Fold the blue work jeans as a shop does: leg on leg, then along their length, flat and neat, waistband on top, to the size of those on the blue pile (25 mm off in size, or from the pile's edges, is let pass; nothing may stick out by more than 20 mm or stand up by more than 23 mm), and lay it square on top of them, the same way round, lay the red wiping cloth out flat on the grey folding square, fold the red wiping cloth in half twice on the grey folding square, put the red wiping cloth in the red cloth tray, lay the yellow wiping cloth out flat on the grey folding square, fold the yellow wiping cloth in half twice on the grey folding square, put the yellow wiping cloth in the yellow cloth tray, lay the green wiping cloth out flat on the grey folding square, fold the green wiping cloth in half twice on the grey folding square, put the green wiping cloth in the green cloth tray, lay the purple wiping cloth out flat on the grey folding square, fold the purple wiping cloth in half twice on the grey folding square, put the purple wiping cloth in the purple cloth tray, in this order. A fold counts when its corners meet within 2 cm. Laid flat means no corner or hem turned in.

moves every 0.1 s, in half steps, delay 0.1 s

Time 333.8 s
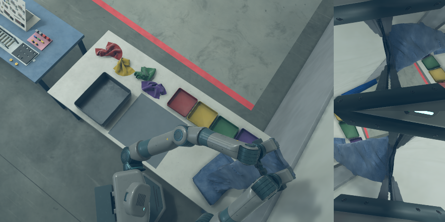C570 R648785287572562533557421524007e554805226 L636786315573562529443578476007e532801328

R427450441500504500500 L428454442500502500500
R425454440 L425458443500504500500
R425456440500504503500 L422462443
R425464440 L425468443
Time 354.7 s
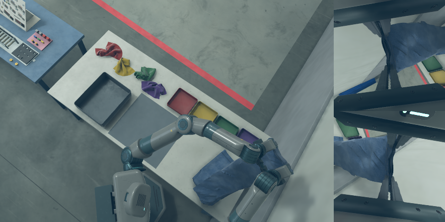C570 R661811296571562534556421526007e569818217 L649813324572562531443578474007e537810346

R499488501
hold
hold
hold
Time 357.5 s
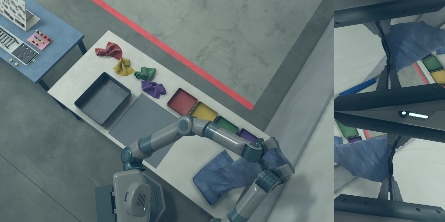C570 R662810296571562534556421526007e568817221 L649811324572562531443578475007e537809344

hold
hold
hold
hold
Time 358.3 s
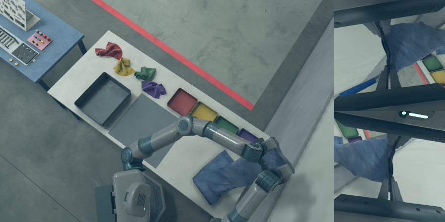C570 R662810296571562534556421526007e568817221 L649811324572562531443578475007e537809344

hold
hold
hold
hold
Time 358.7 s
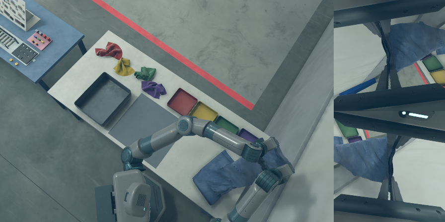C570 R662810296571562534556421526007e568817221 L649811324572562531443578475007e537809344

hold
hold
hold
hold
hold
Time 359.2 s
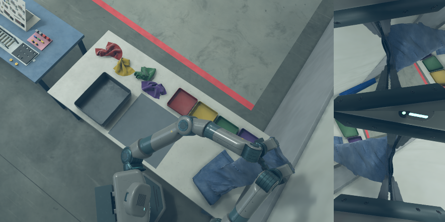C570 R662810296571562534556421526007e568817221 L649811324572562531443578475007e537809344

hold
hold
hold
hold
hold
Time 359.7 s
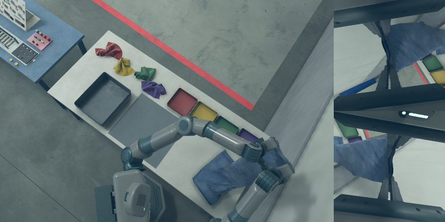C570 R662810296571562534556421526007e568817221 L649811324572562531443578475007e537809344

hold
hold
hold
hold
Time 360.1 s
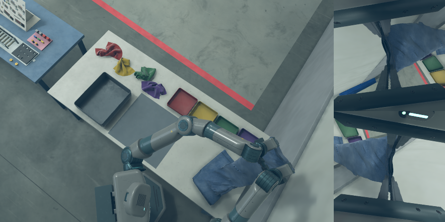C570 R662810296571562534556421526007e568817221 L649811324572562531443578475007e537809344

R493502505 L492500506
R489508515 L488508513499500499500
R484520529499498499500 L484520529497498497500
R482530543497498500500 L482532540496498499500
R478536551496498499500e500512533 L480542549496498499500
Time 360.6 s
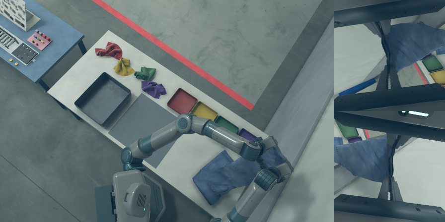C570 R661812299571562534556421526007e568818221 L648813327572562531444578474007e537810347

R478542551496498499500 L478548551494498500500
R481544542494498500500 L478552542
R482548532496498502500 L480552531496498502500e495524550
R484554521497498503500 L482558519496498504500
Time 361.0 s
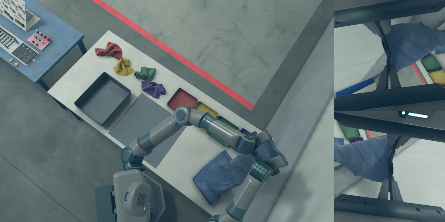C570 R659819307570563533556422529007e568820224 L646821335572563530444578471007e535814358

R484562515496498504500 L484564515496498504500
R485568511497496506500 L484570512495498506500
R485572513496496504500 L484572512495496506500
R485570513496496504500 L482568514
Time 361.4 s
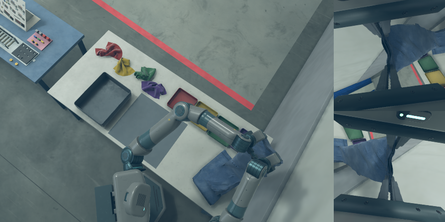C570 R657829310569565532557424531007e571823223 L644831338570565529443576468007e534817366

R486564512496498504500 L485562511497498506500e504524525
R488550508497498506500 L485548508496498504500
R489536503 L489536503
hold
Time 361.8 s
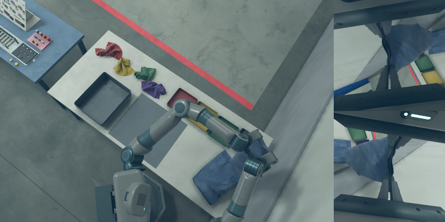C570 R656839313566568532559426534007e574828222 L642841340568568529441573466007e533821371

R493508496
hold
R496498496
L496496496
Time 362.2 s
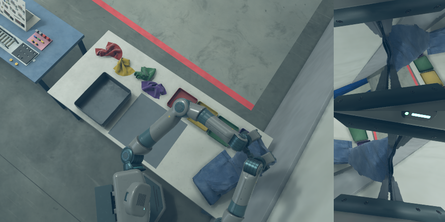C570 R655841313566568532559427534007e575829221 L642843340567568528441573465007e533822372

hold
hold
hold
hold
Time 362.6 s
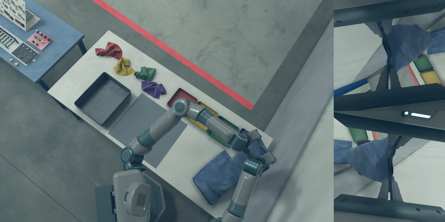C570 R655841313566568532559427534007e575829221 L642844340567568528441573465007e533822372

hold
hold
hold
L496496496
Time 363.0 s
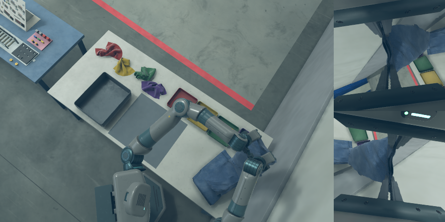C570 R655841313566568532559427534007e575829221 L642843340567568528441573465007e533822372

hold
hold
hold
hold
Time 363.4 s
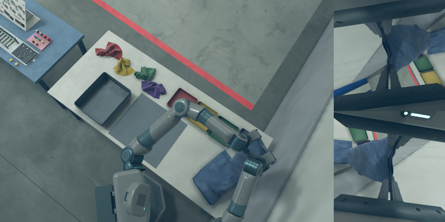C570 R655841313566568532559427534007e575829221 L642844340567568528441573465007e533822372

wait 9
R496488496 L496488496
R494478497 L493478496
R490460499500498497500 L489460498501498499500
R486446501 L484446499
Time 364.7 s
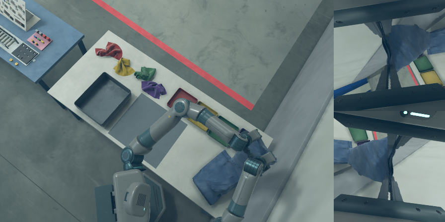C570 R656840313566568532559427534007e575829222 L642842340567568528441573465007e533822372

R485430502501496496500 L480432501501496496500
R483420504501496496500e466468540 L479422502501496496500
R482416505500494494500 L478416504501494493500
R482414508501494493500 L478418507e489468474
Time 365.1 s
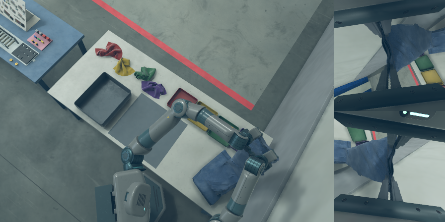C570 R654830314566567534557426535007e572825225 L640832341568567530443574465007e532819370

R480422507 L476424508501494493500
R481432509503496494500 L476432508
R478448510501496496500 L475448510501494496500
R477460514500494494500 L475462512500494497500
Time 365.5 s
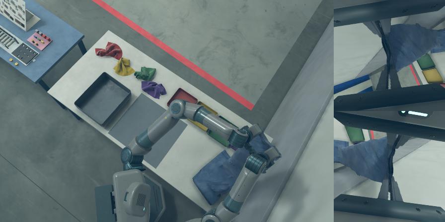C570 R652818316567565536554424536007e566819231 L637821343569565532446575463007e529814367

R475472518498494496500 L473474518500494497500
R473478524500494497500 L468478523500492497500
R472480528499494499500 L464482527500492497500
R469482534499492499500 L463484529500492497500
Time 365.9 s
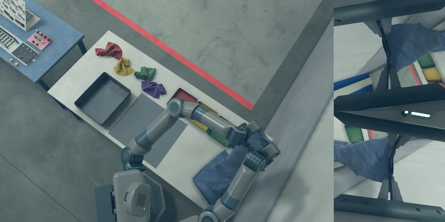C570 R649814320567564538552424538007e562818235 L633818346568565534448576461007e526812368

R468486533 L465488530499494499500
R470488530500494497500 L470490527499494499500
R478490521500496497500 L475492521
R485492513 L482494514500496500500
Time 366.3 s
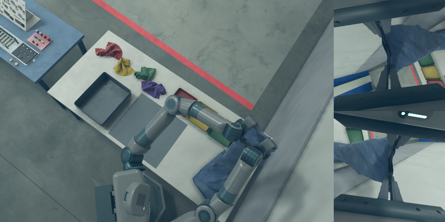C570 R645812326565565539551424541007e559817241 L628816352568564536450576459007e523812372

L487494505
hold
hold
hold
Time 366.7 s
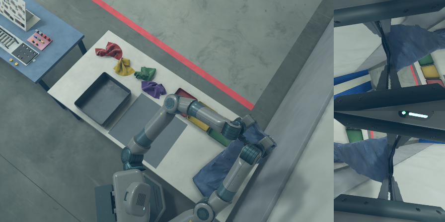C570 R644812328565564540550424541007e557817244 L627816353567565537450576458007e522812373

L496496496
hold
hold
hold
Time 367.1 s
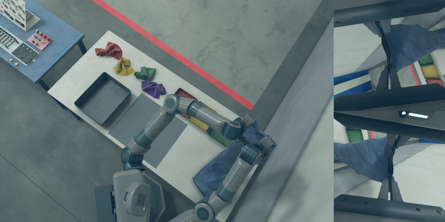C570 R644812328565564540550424541007e557817244 L627816353567565537450576458007e522812373

hold
hold
hold
hold
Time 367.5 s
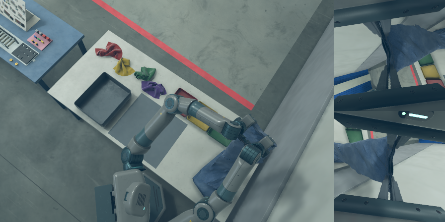C570 R644812328565564540550424541007e557817244 L627816353567565537450576458007e522812373

hold
hold
hold
hold
hold
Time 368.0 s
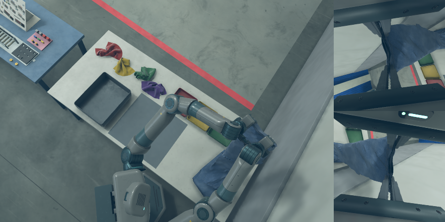C570 R644812328565564540550424541007e557817244 L627816353567565537450576458007e522812373

hold
hold
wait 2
R498496487 L501496490
R502496480 L505494483501502499500
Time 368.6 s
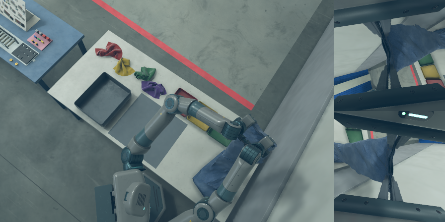C570 R644812328565564540550424541007e557817244 L627816353567565537450576458007e522812373

R511496467501502499500 L516494471
R519496455503504500500 L524496462501504499500e523496469
R526496445503506500500 L532496453501506501500
R527498441501506501500 L534498447501508501500
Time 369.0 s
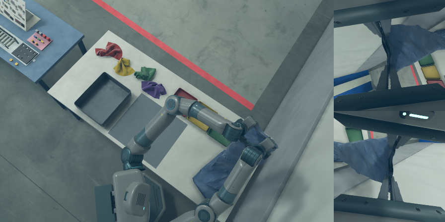C570 R646812325566564539550424541007e559817241 L629816351567564536450576459007e524811371

R527498441501506501500 L533496449
R524498447503506500500 L530496452501506499500
R519498455501506499500 L522496461501506499500
R511498464 L516496468
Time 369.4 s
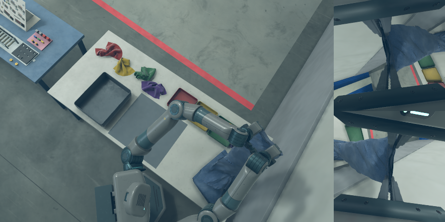C570 R651812317566565538552424538007e562817236 L635816343568565534447576461007e528811364

R503498476 L509496478
hold
R497496492
hold
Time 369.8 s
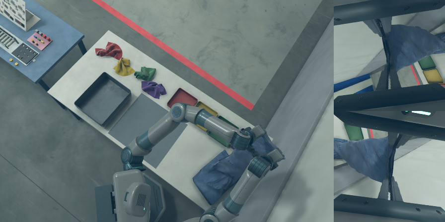C570 R653812313567564537553424537007e564818232 L638816339569564533447576462007e530811362

hold
hold
hold
hold
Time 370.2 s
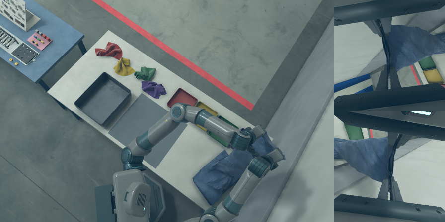C570 R653812313567564536553424537007e564818233 L638816339569564533447576463007e530811361

L495496493
hold
L495496493
hold
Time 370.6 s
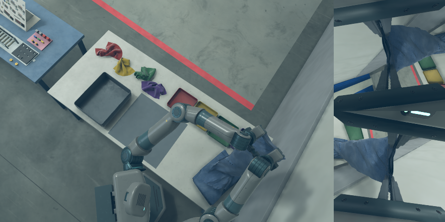C570 R653812313567564536553424537007e564818233 L638816339569564533447576463007e530811361

hold
hold
hold
hold
hold
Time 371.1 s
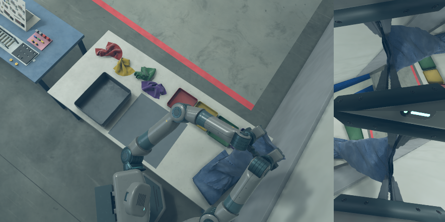C570 R653812313567564536553424537007e564818233 L638816339569564533447576463007e530811361

hold
R494494489501502499500e496496504 L497494492
R495494482 L498492485503502500500
R496490472503504500500 L502488474503504500500
R497488462503504500500 L504484463503506500500
R499486453506506500500 L506482454503506500500
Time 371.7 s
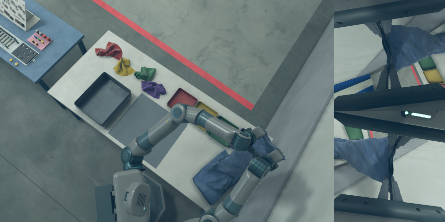C570 R653812311568564536553424537007e563817231 L638815338569564533447576464007e530811360

R502486448506508500500 L508480450504506498500e517490461
R502486448 L508482453504506498500
R501486449504506498500 L506482454504506498500
R498488460503506500500 L504486463504506498500
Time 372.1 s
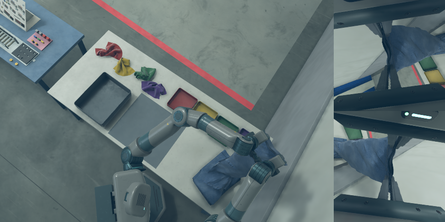C570 R654811305569564535555423533007e565816224 L640813331570564532445577467007e532809355

R497490470 L502488472
R495492482
hold
R493496496501500499500 L496496499500502500500
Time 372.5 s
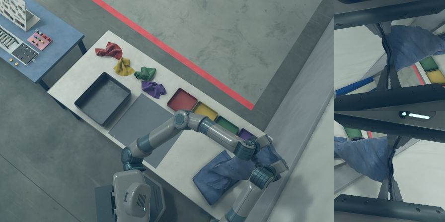C570 R654809299570563534555423531007e566815219 L641811326571563531445578469007e533808351

L496496499
hold
hold
hold
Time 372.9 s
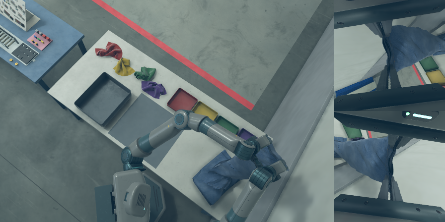C570 R654809299570563534555422530007e566815218 L641811327571563531444577470007e533808351

R496496496
hold
hold
hold
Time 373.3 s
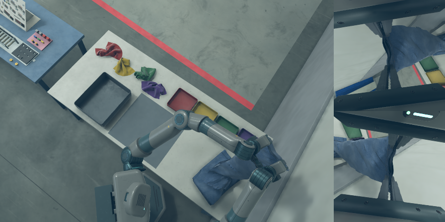C570 R654809299570563534555422530007e567815218 L641811327571563531444577470007e533808351

hold
hold
hold
hold
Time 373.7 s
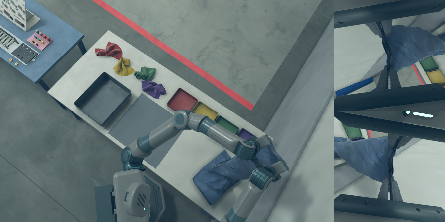C570 R654809299570563534555422530007e567815218 L641811327571563531444577470007e533808351

hold
hold
hold
hold
hold
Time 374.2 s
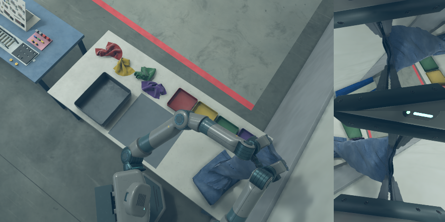C570 R654809299570563534555422530007e567815218 L641811327571563531444577470007e533808351

hold
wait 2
R487492491 L487492491
R479486484 L481486482
R465476470 L468476470
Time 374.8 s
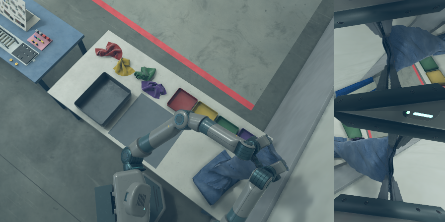C570 R654809299570563534555422530007e567815218 L641811327571563531444577470007e533808351

R453468457503502500500 L454466458
R441460446 L442460447503502500500
R435458438 L436456442e479470470
R435458438501502501500e485476443 L436456442503502500500
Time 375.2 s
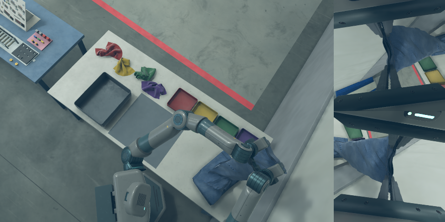C570 R649806294570563534555422529007e566813211 L636807322571563531444577470007e531805350

R441460443 L442458447
R451466456501502501500 L451464458501502501500
R463472469 L463472469
R478484483
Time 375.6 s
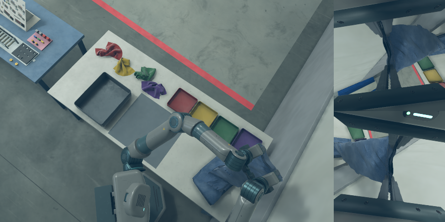C570 R640800285570563534556422528007e563809202 L627801313571563531444578471007e527800345

L488490492
hold
hold
R493494499
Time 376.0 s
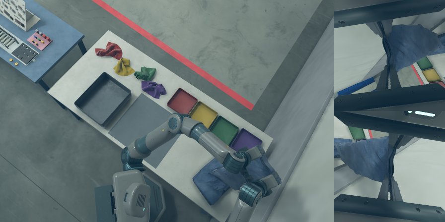C570 R638798283570563534556422528007e563809200 L625799311571563531443577472007e526799344

hold
hold
hold
hold
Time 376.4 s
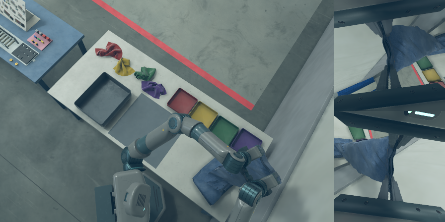C570 R637798284570563534556422528007e563808200 L625799311571563531443577472007e526799344

hold
hold
hold
R494496497
